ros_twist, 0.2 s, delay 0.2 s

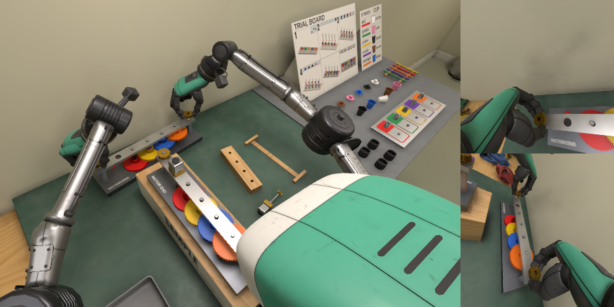R 736 -125 99, 0 0 -100, 53 85 0, 19, tips 14 28 124, 24 62 126, 6 63 125, -10 43 56, -22 42 51. L 703 164 100, 0 0 -100, -81 -59 0, 20, tips 14 -29 124, 23 -64 125, 6 -63 126, -10 -43 56, -22 -42 51. Base. Camera 201 189 621, 48 -46 -75, -62 -78 8

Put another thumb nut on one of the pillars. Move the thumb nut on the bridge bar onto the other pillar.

right_twist: {linear: {x: -0.002, y: -0.003, z: -0.006}, angular: {x: 0.00, y: 0.00, z: 0.00}}
right_gripper: {position: 0.004}
right_thumb: {thumb_x: 0.005, thumb_y: 0.001, thumb_z: 0.004}
right_index: {index_x: 0.003, index_y: -0.009, index_z: -0.002}
right_middle: {middle_x: 0.000, middle_y: 0.000, middle_z: 0.000}
right_ring: {ring_x: 0.000, ring_y: 0.000, ring_z: 0.000}
right_little: {little_x: 0.000, little_y: 0.000, little_z: 0.000}
left_twist: {linear: {x: 0.000, y: 0.003, z: -0.012}, angular: {x: 0.00, y: 0.00, z: 0.00}}
left_gripper: {position: 0.005}
left_thumb: {thumb_x: 0.000, thumb_y: 0.000, thumb_z: 0.000}
left_index: {index_x: 0.000, index_y: 0.000, index_z: 0.000}
left_middle: {middle_x: 0.000, middle_y: 0.000, middle_z: 0.000}
left_ring: {ring_x: 0.000, ring_y: 0.000, ring_z: 0.000}
left_little: {little_x: 0.000, little_y: 0.000, little_z: 0.000}
cmd_vel: {linear: {x: 0.000, y: 0.000}, angular: {z: 0.00}}
